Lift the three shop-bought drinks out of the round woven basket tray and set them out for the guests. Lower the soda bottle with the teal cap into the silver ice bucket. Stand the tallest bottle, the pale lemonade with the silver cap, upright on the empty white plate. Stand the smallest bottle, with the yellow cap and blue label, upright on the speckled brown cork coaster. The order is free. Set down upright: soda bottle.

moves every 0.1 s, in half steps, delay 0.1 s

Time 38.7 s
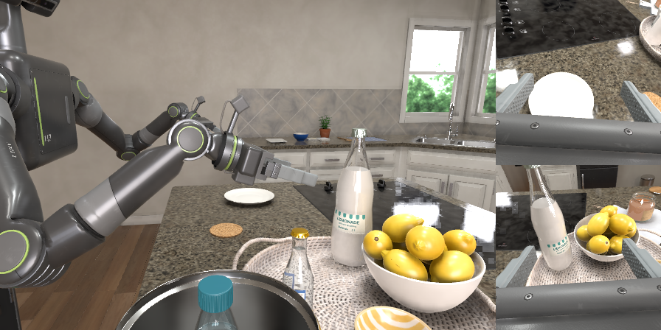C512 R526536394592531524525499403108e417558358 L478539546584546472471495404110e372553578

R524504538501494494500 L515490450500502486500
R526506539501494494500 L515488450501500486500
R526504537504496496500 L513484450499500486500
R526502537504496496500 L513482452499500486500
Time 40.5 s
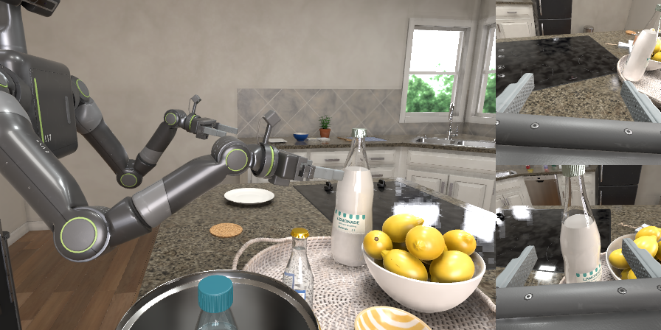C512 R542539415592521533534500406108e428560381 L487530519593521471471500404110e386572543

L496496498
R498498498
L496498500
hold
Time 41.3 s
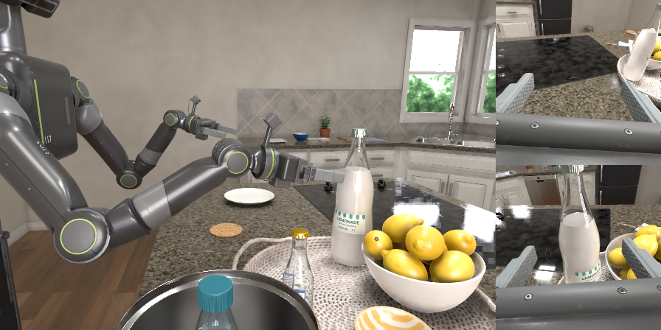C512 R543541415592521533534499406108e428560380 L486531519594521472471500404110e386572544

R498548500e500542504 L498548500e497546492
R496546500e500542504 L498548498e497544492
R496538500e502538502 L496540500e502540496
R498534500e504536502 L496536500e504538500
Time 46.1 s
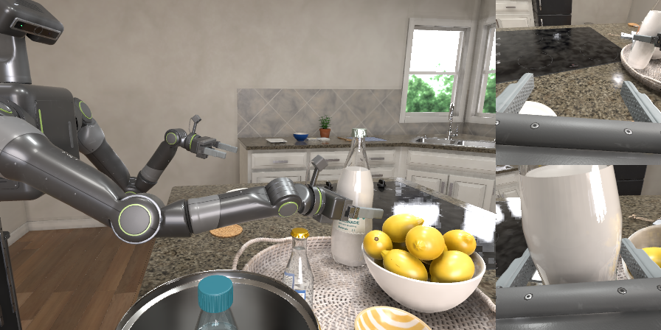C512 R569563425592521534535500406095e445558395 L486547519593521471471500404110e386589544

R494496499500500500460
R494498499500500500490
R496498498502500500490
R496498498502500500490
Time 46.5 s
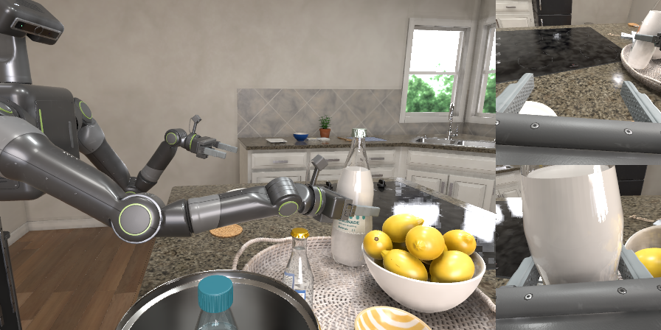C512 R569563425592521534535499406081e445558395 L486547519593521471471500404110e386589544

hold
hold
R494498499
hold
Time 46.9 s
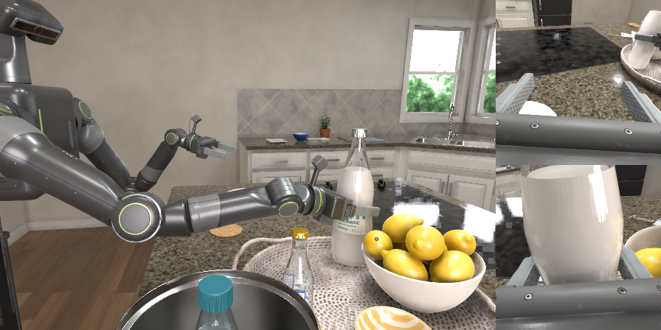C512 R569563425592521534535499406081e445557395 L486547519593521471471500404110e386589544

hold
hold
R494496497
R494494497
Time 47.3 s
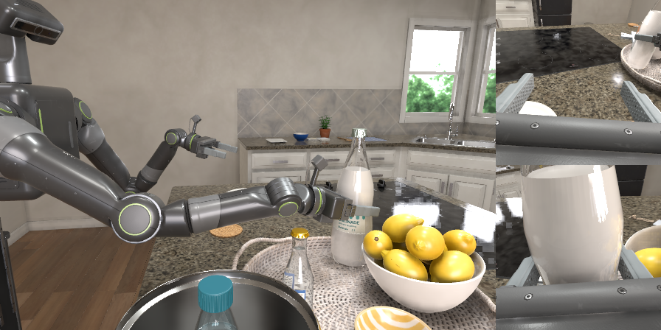C512 R569563425592521534535499406081e445558395 L486547519593521471471500404110e386589544

R494492497
R494488499
R494482499
R494476499
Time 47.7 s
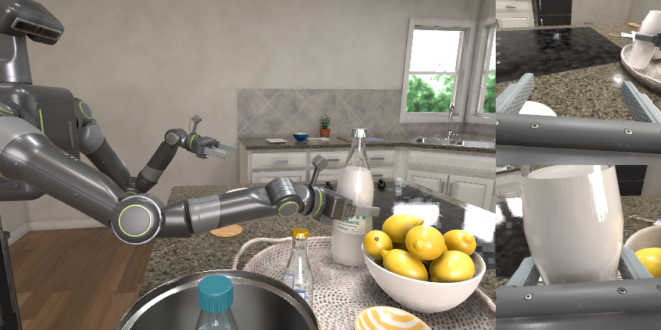C512 R569563425592521534535500406081e445558395 L487547519593521471471500404110e386589544

R494472501
R494470501
R492468503
hold
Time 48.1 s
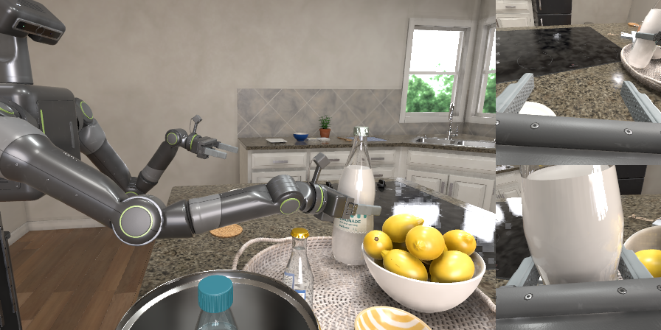C512 R569562424591522534535500406081e445558394 L487547518593521471471500404110e386589544

R490476503
L496498500
hold
hold
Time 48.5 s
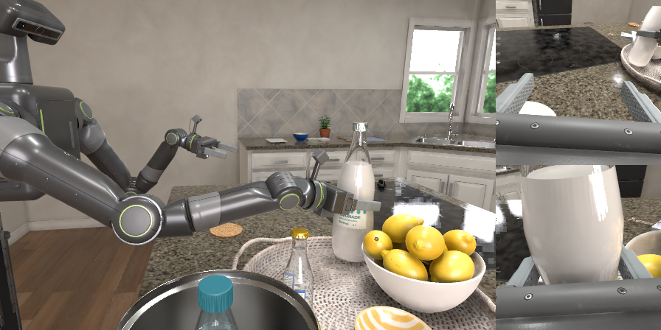C512 R569560424591521534535500406081e445558394 L487547519593521471471500404110e386589544

hold
hold
R490486503
R488484503
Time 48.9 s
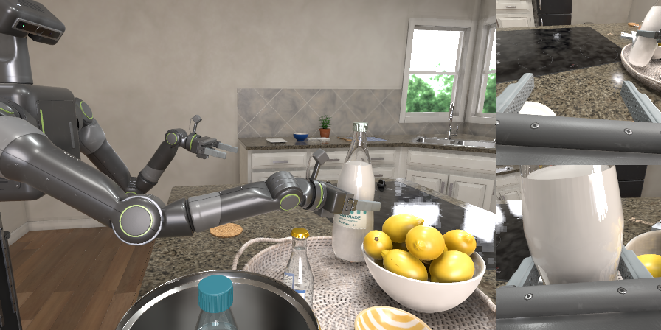C512 R569560424592521534535500406081e445558394 L487547519593521472471500404110e386589544

hold
hold
hold
R492486501
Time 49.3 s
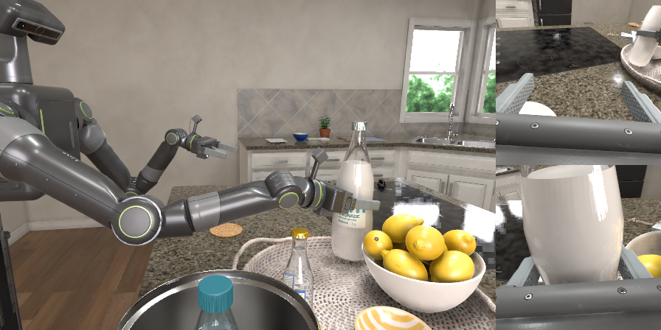C512 R568559425592521534535500406081e445558394 L487547519593521471471500404110e386589544

R492482503
R492476503
R490472503
R490464503
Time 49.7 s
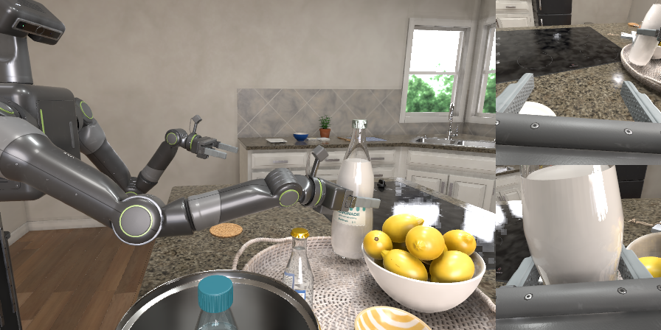C512 R568558425591521534535500406081e445558394 L487547518593521471471500404110e386589544

R488458503
R487452505500498498500
R483450508500496498500
R479450514500496498500
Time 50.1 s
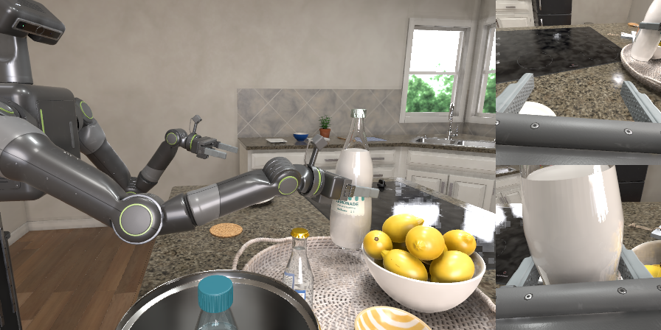C512 R567551425591521535536500407081e446557394 L487547518593521471471500404110e386589544

R476452521500494498500
R471458527500492498500
R467462532500492498500
R466472538502492498500
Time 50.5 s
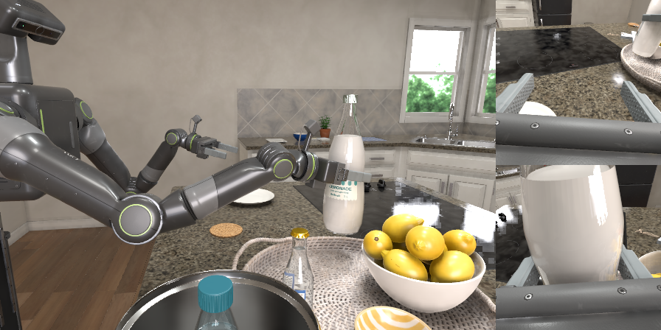C512 R563544430589522539540500408081e446557393 L487547519593521471471500404110e386589544

R466480540502492498500
R466488542500492498500
R466490540500490498500
R466490540500490500500
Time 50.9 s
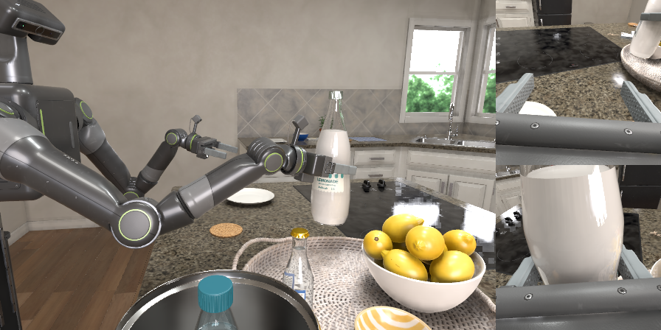C512 R557542438587521545546500411081e444560396 L487547519593521471471500404110e386589544

R466492538500490500500
R466492538502492498500
R466494540502492498500
R466492540500490500500
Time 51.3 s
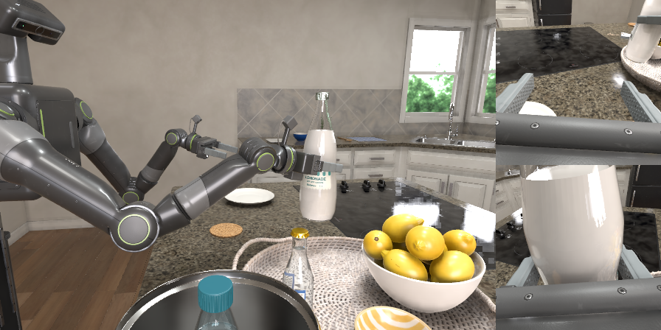C512 R551543447584521550552500414081e441564399 L487547519593521471471500404110e386589544

R466492538500490500500
R466492538500490498500
R466492538500490498500
R466490538502490500500
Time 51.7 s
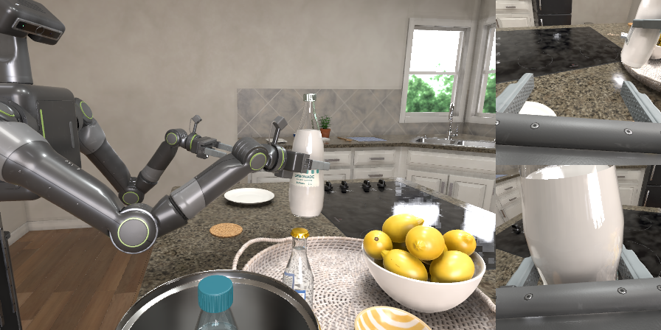C512 R545544456580521556558499418081e439567403 L487547519593521471471500404110e386589544

R468492538502490500500
R470494539500490500500
R470494537500490500500
R468496538500490500500
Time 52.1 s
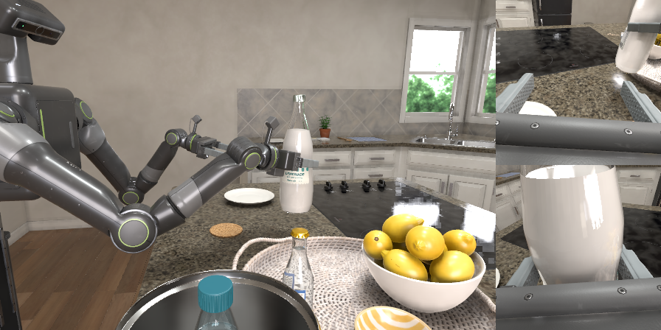C512 R539544465575521562564500423081e437569408 L487547519593521471471500404110e386589544

R468500536500490500500
R470502535500492498500
R472504535502492498500
R472510535502490500500
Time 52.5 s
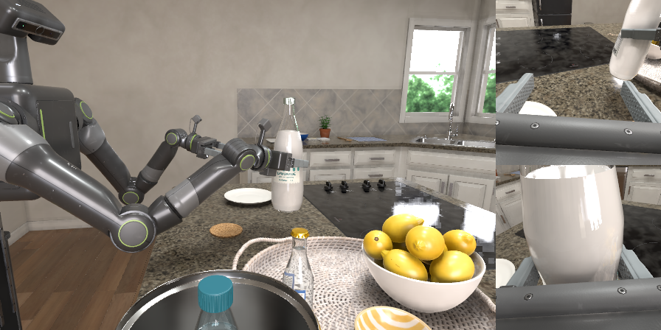C512 R533546473571521567569499427081e434571413 L487547519593521471471500404110e386589544

R471516533500492500500
R473522527500494500500
R476524523500494500500
R480526518500494500500
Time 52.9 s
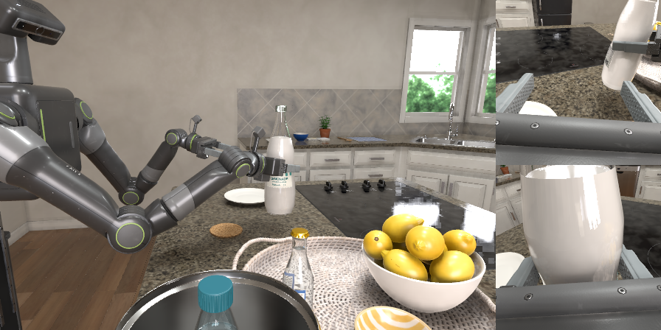C512 R529552480567521571573500431081e430574417 L487547519593521471471500404110e386589544

R485526512
R489522507500498500500
R490518503
R492506501
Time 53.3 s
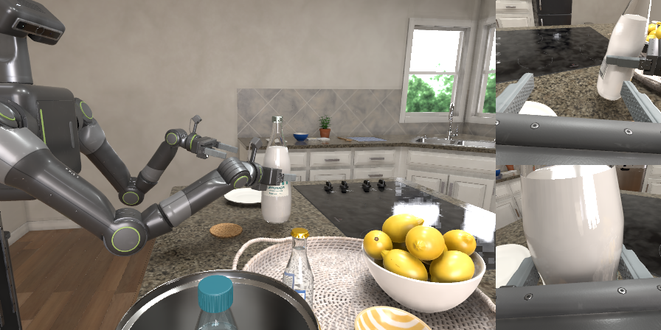C512 R527560484565521573575499433081e427576419 L487547519593521471471500404110e386589544

hold
R494494499
R494502499
R494506499
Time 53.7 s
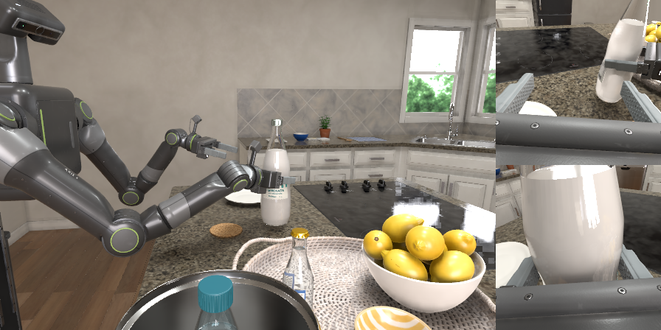C512 R526562484565521573575499433081e426577420 L487547519593521471471500404110e386589544

R496502496
R496500496
R495498494
R494496497
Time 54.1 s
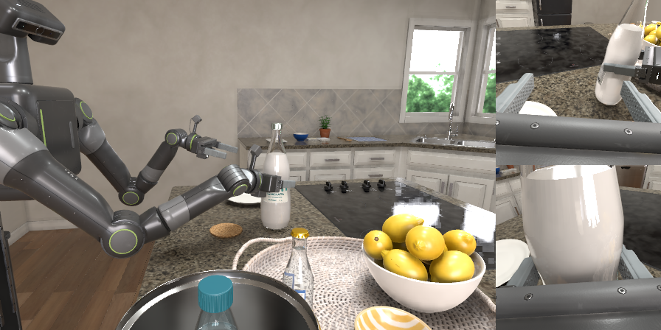C512 R527564484565521573575499433081e425578419 L487547519593521471471500404110e386589544

R494494497
hold
R496490496
hold
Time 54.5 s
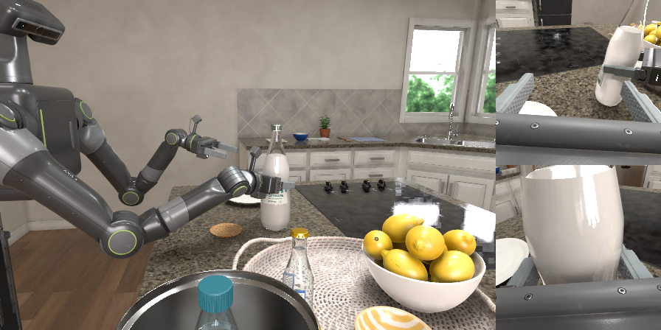C512 R526565484565521573575500433081e425578419 L487547519593521471471500404110e386589544

hold
hold
hold
R496490496
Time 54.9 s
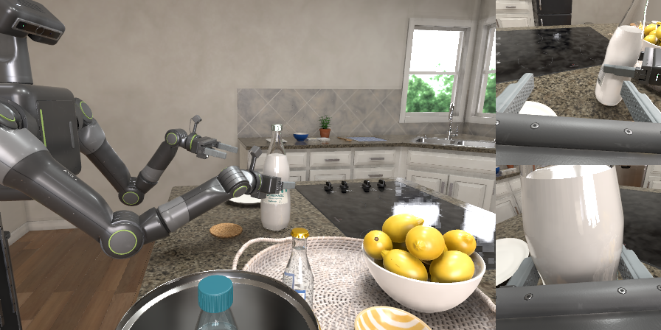C512 R526565484565521573575500433081e425578419 L487547519593521471471500404110e386589544

R497492494
hold
hold
R496490496
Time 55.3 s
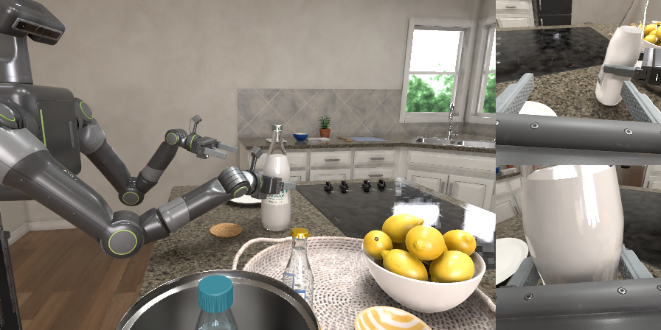C512 R527565484565521573575500433081e425578419 L487547519593521471471500404110e386589544

hold
hold
hold
R494492497
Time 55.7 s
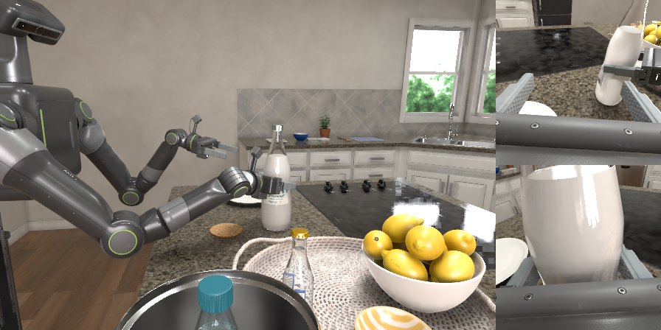C512 R527565484565521573575500433081e425578419 L487547519593521471471500404110e386589544

R494494497
hold
hold
hold
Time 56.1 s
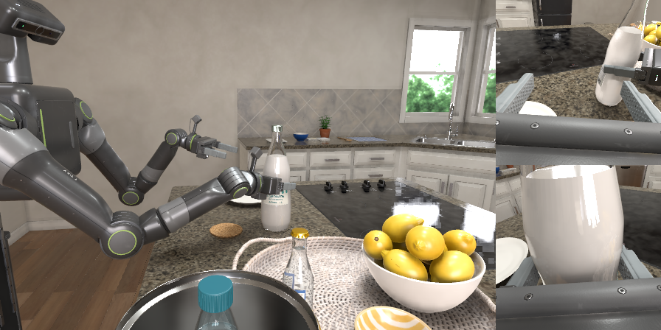C512 R527565483565521573575499433081e425578419 L487547519593521471471500404110e386589544

R496492498500500500529
R496498498
hold
hold
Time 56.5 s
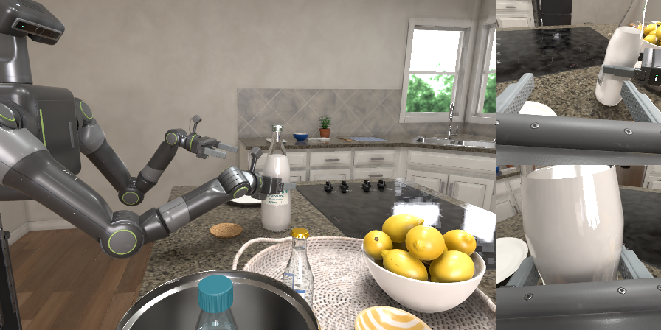C512 R527565484565521573574499433081e425578419 L486547519593521471471500404110e386589544

hold
hold
hold
R498504496500500502500
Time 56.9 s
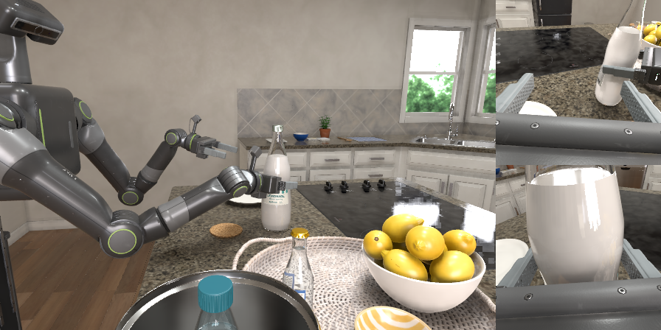C512 R527565484565520573575499433103e425577419 L486547519593521471471500404110e386589543

hold
hold
hold
hold
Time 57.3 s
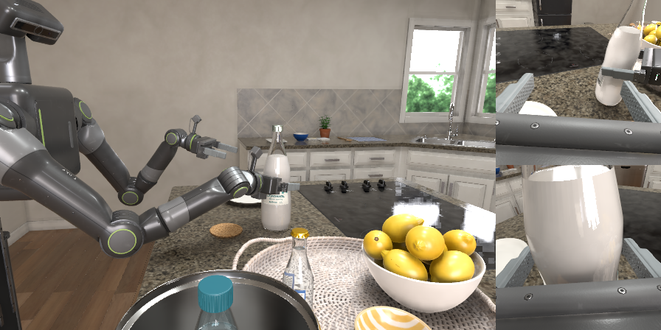C512 R527565484565521573575500433110e426577419 L486547519593521471471500404110e386589543

hold
hold
R498500498
R500502498
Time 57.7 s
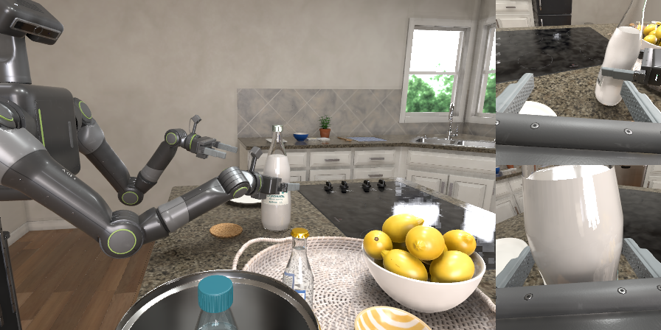C512 R527565484565521573575500433110e426578419 L486547519593521471471500404110e386589543

hold
hold
hold
R495496494
R491496491
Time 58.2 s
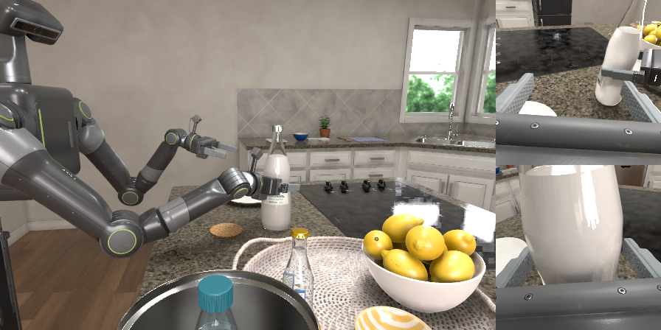C512 R527566484565521573575500433110e426577419 L486547519593521471471500404110e386589543

R486496485
R480492478
R473490469
R468488461
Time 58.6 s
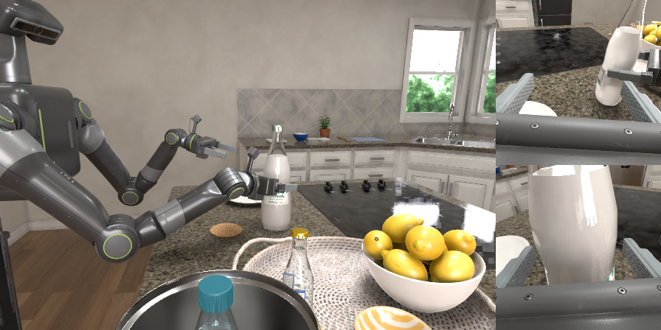C512 R524565480565521573574500433110e424580417 L486547519593521471471500404110e386589543

R463484456
R459482452500502500500
R458484448
R460488446500502500496
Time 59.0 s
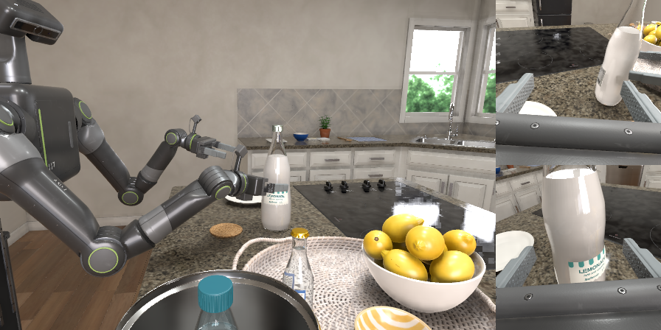C512 R516562470566521572574500432110e418585412 L486547519593521471471500404110e386589544

R462488444500504500500
R464488444500506500492
R468488441500508500500
R473488437498510502487
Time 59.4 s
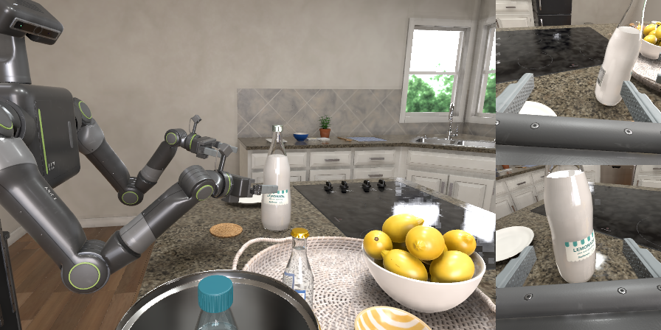C512 R507560458569522569571500430106e413590404 L486547519593521471471500404110e386589544

R481488434498512502500
R487490433498514502495
R493496432498516502500
R497498432498516500495
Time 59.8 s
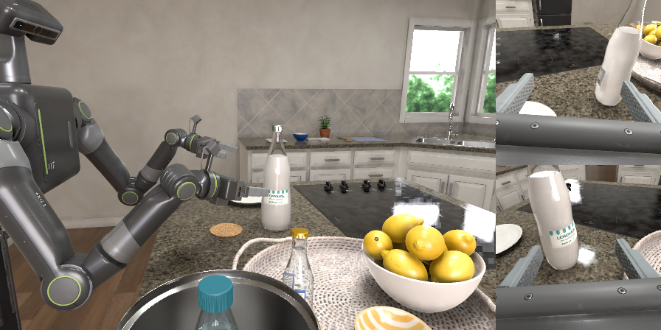C512 R504558443575524562564500423092e410592393 L486547519593521471471500404110e386589544

R499498430498518502500
R501498430498518502496
R503498429498518502500
R502498429498518502495
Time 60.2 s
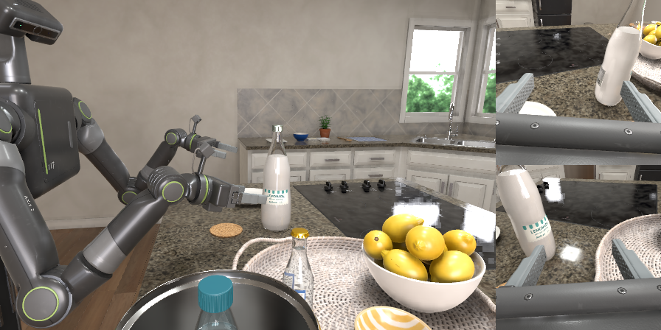C512 R504558428582526551553500415083e407591380 L486547519593521471471500404110e386589543

R503498429498518502500
R504498429498518502496
R504498429500518502500
R506500427498520502496
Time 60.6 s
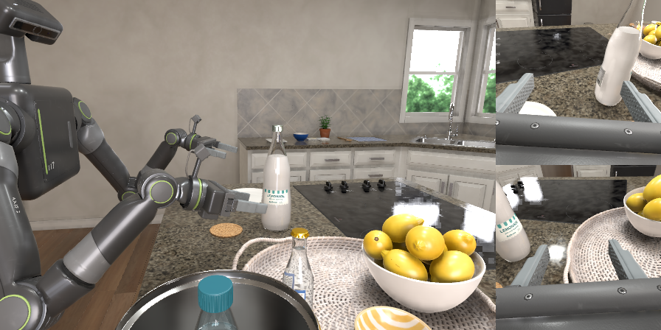C512 R505558412587528540541500409074e405588367 L486547519593521471471500404110e386589543

R504502429498520502500
R505500431498518502496
R505500431498518504500
R503500429498518504495
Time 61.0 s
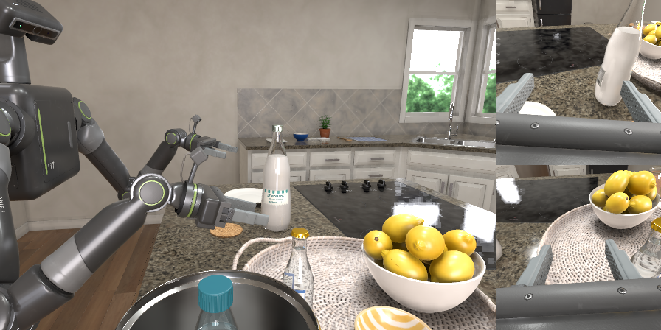C512 R506558397591530527528500404066e403583355 L486547519593521471471500404110e386589543

R503500429500518502500
R504498429500518502500
R503498437498518502500
R503500449498514502496
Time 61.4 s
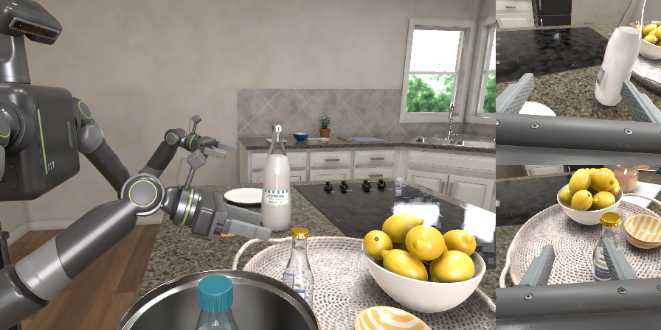C512 R508558381593533514515500401061e400576344 L486547518593521471471500404110e386589543

R502500462500510502500
R501498470500510500500
R498498480
R497498488498504500500
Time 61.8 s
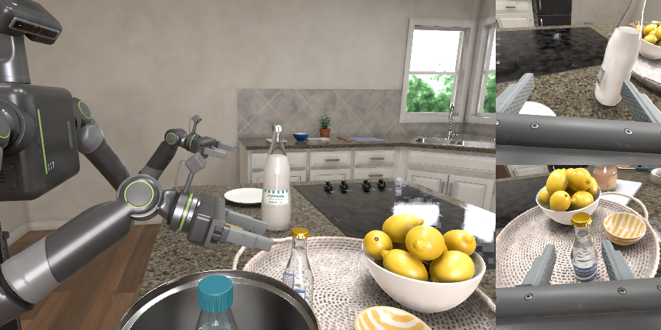C512 R508559373594534507507500400057e398572339 L486547518593521471471500404110e386589543

hold
hold
hold
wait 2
R498496504
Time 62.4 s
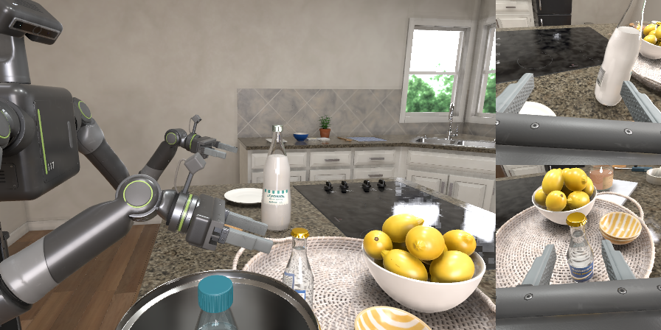C512 R508559372594534505506499400057e398572338 L486547518593521471471500404110e386589543

hold
hold
hold
L498498498
L500500496
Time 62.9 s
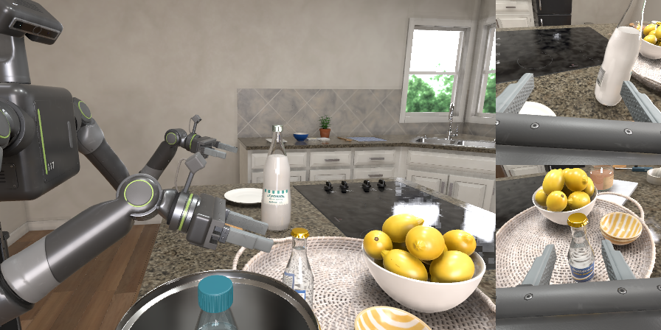C512 R508559372594534505506499400057e398572338 L486547518593521471471500404110e386589543

L501502492500502498500
L502506486
L504508479500504500500
L507510473500506500500
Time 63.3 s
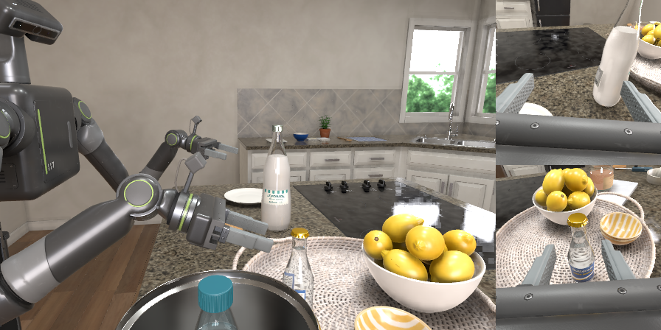C512 R508559372594534505506499400057e398572338 L487548516593521471470500405110e386590540

L511512471500506498500
L513514466500506498500
L514516464498508498500
R496498502 L518514462498508498500
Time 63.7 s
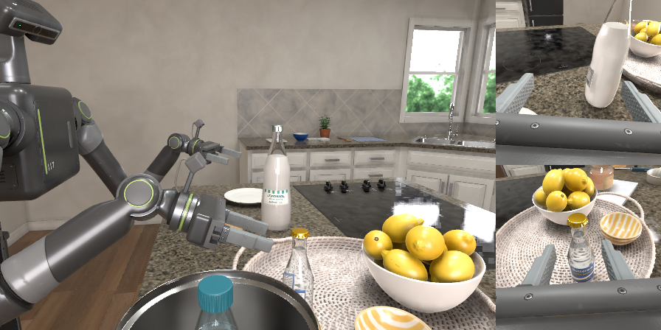C512 R508559372594534505506499400057e398572338 L490551509592520466466500406110e388592532

L518514462500508498500
L518514460500506498500
L520516460500506498500
L522514461500506498500
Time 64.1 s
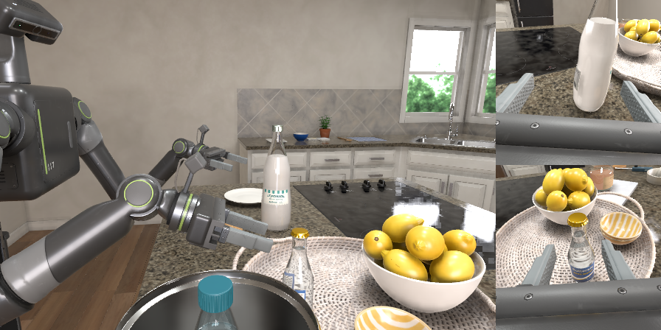C512 R508559372594534505506499400057e398572338 L494555500590518461460500408110e390593522

L522514463498506500500
L524514465498506500500
L529512467500504498500
L535510470
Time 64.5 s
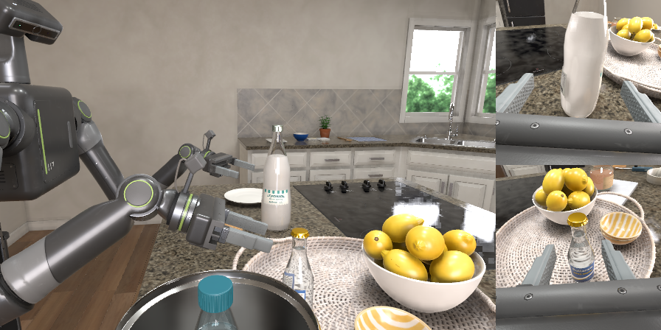C512 R508559372594534505506499400057e398572338 L500558492588518457456500410110e392592514

L538510476500502500500
L538508480
L538508482
L538508480
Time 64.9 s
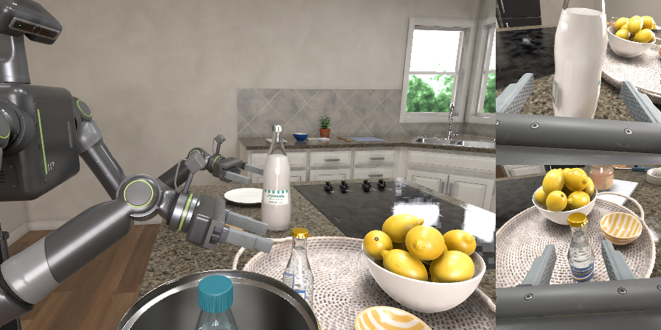C512 R508559372594534505506500400057e398572338 L509561485588517455455500411110e398589509

L540506480
L540506482
L538506484
L535506484
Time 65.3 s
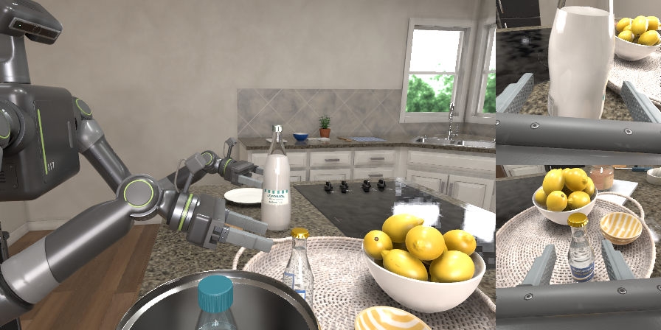C512 R508559372594534505506500400057e398572338 L519563480588517455455500411110e404585507

L529502487
L523502488
L519502490
L515502492
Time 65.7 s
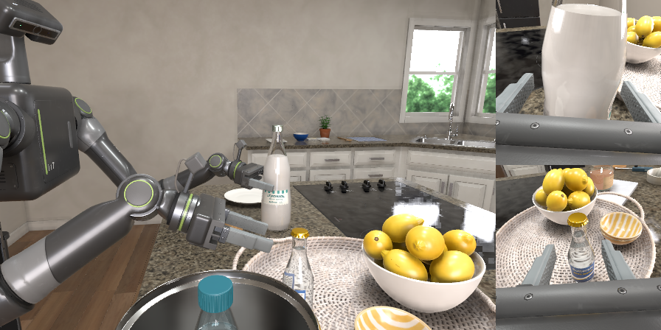C512 R508559372594534505506499400057e398572338 L526564477588517455455500411110e409581506

L510498495
L504498498
hold
hold
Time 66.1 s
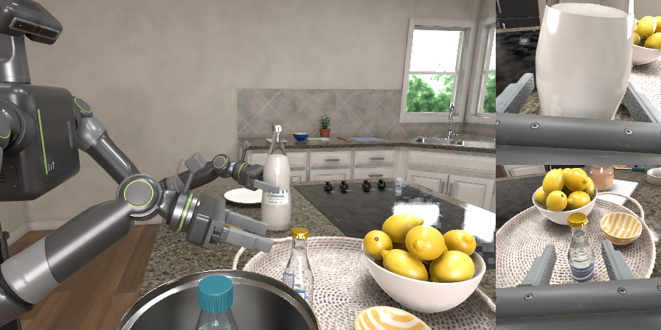C512 R508559372594534505506499400057e398572338 L529564475588517455455500411110e411579505

L496498502
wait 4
L496498504
hold
hold
hold
L496496500500500500460
L496496500500500500460
